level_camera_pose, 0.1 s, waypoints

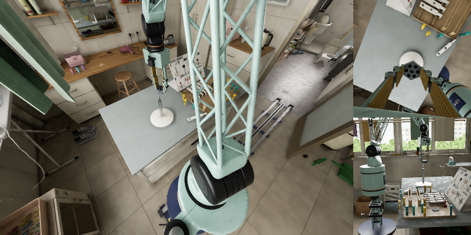R -106 501 648, 0 100 -1, 84 -1 -54, 56. Base. Camera 1643, 0 79 61, 100 0 0
R474625412500600499584499446056 B500500500

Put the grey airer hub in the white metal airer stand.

R470626406500600500587500451047 B500499500
